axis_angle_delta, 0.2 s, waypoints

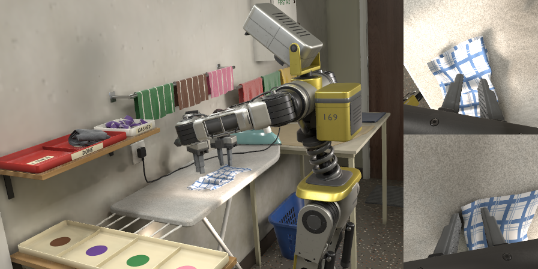R 487 -162 906, -3 1 -100, -100 0 3, 32. L 476 55 947, -6 2 -100, 85 -53 -6, 24. Base. Camera -519 1483 1513, 55 -80 -24, -84 -54 -10

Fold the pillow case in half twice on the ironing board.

right position: 0.0 -0.1 0.0; rotation: -0.36 -0.93 0.02 1.1
left position: -1.6 1.0 0.2; rotation: -0.11 -0.23 -0.97 11.7
base: -0.1 0.0 0.0
